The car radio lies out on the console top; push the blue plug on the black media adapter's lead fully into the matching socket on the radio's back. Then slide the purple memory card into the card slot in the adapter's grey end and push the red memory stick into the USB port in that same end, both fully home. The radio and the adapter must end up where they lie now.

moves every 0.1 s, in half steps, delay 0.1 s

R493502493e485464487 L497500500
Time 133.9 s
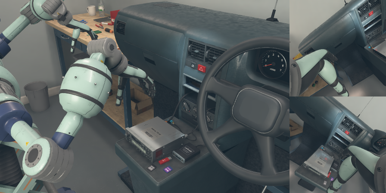C529 R488605440500600500581500559096t515488623i521606624m504606625r487607622e438608367 L431592530499600500420500439096t515512623i521394624m504394625r487393622e358560576

Rm500498500e483462485 L497498497
Ri498500500m500481499r500489501e486470488
R490506490i496500500m500456485r500458494e490476490
Ri495500500m502445462r502437467e490476490
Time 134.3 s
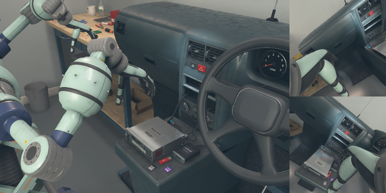C529 R488604441500600500581500559092t515488623i519606624m504584623r487590622e437606367 L430592530499600500420499439096t515512623i521394624m504394625r487393622e358560576

Rm502459456r503449447e490476490
Ri498500500m502482469r502478457e489474488
Rr501496479
Rm500499494r500499493
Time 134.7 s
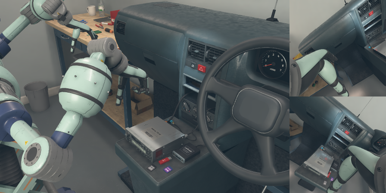C529 R488604440500600500581500559071t515488623i516605624m506543579r490540571e437607367 L430592530499600500420499440096t515512623i521394624m504394625r487393622e358560576

Rm500500495r500500495
hold
hold
R490506490e499488496
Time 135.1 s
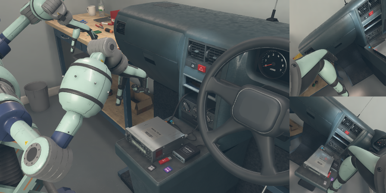C529 R488604440500600500581500559072t515488623i515605624m506543574r490540566e437607367 L431592530499600500420499440096t515512623i521394624m504394625r487393622e358560576

Re507502504
R479462498509496495500e477438478
R473418498513494482500e448390456
R491442484509502480500e464434471
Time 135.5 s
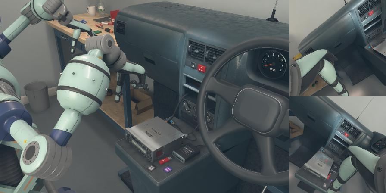C529 R487596442505600505579493561072t515488623i515606624m506543574r490540566e434599364 L431592530499600500420499439096t515512623i521394624m504394625r487393622e358560576

R506560480491506508500e495492494
R509596486488502519500e515520508
hold
R495504491
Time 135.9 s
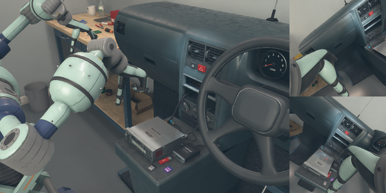C529 R489605440500600500580500559072t515488623i515606624m506543574r490540566e430594361 L431592530499600500420499439096t515512623i521394624m504394625r487393622e358561576

R489498494
R490498495
Re539544527
hold
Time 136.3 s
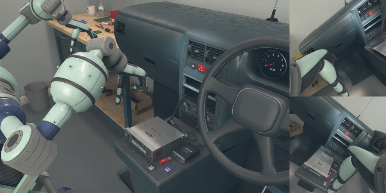C529 R488604441500600500580499560072t515488623i515606624m506543574r490540566e431596362 L430592529499600500420500440096t515512623i521394624m504394625r487393622e358560576

hold
R492502491
hold
hold
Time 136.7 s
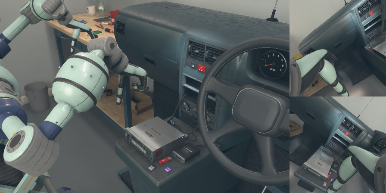C529 R488604441501600500580499560072t515488623i515606624m506543574r490540566e432597363 L430592530499600500420499440096t515512623i521394624m504394625r487393622e358560576

hold
hold
Re525528518
hold
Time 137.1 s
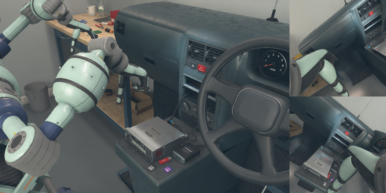C529 R489604441500600500580499560072t515488623i515606624m506543574r490540566e432597363 L431592530499600500420499439096t515512623i521394624m504394625r487393622e358560576

R499510496500504500500t500503501i500497501e530534524
R505518506500510500500t500507502i500493502
R514528520501516499500t500510501i500490501
R523538533500524500500t500511501i500490501e547518544 Le504512502
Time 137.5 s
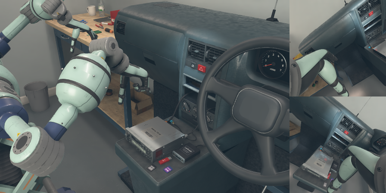C529 R491607445500600501584499554061t515494625i515598626m506543574r490540566e437602366 L430592529499600500420500440096t515512623i521394624m504394625r487393622e358560576

R530542543500532500500t500510500i500490500e544494549
R542548556499544499500t500510500i500490500
R554558575499554499500t500510500i500489500
R564564585500558497500t500510500i500490500
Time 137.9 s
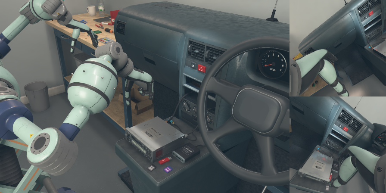C529 R494613450499600501591500542044t515506625i516587626m506543574r490540566e440603370 L430592529499600500420500439096t515512623i521394624m504394625r487393622e357560576

R563564587499556496500t500509500i500490500
R546552569499542499500t500509500i500489500e559504595 Le507514504
R537546553500536500500t500509500i500489500
R535542552501536499500t500509500i500495500
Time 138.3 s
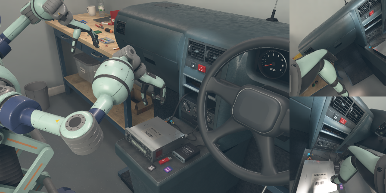C529 R507626468500600500600500506026t515517625i516573626m506543574r490540566e453603388 L431592530499600500420499439096t515512623i521394624m504394625r487393622e358560576

R537546556501536499500t500502499 L496498496
R541548561501538499500t500508498i500489497m500500499r500500499
R545554559499536499500t499501500i499497500m500500501r500501500
R549560558499534499500t500502500i500498500m500500501
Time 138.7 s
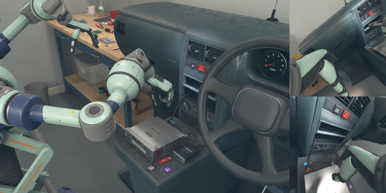C529 R518638483500600500597500475013t515526624i515564624m506543573r490540565e462607411 L431592530499600500420499439096t515512623i521394624m504394625r487393622e358560576

R551562551501532499500t501512497i502490497m500500499r500500499
R548560542501526499500t500502500i500501500m500501500r500499500e508516608
R540548531501518499500t500499501i499504501e503510591
R528532521501512499500m500500501r500500501e499514575
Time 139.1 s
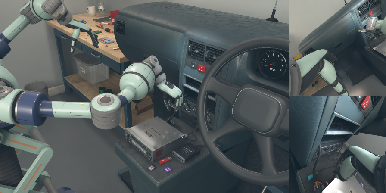C529 R529650493500600500590500456010t515529624i516564625m506544574r490540566e464610430 L431592530499600500420499439096t515512623i521394624m504394625r487393622e358560576

R514518509501508499500
R503504500
hold
hold
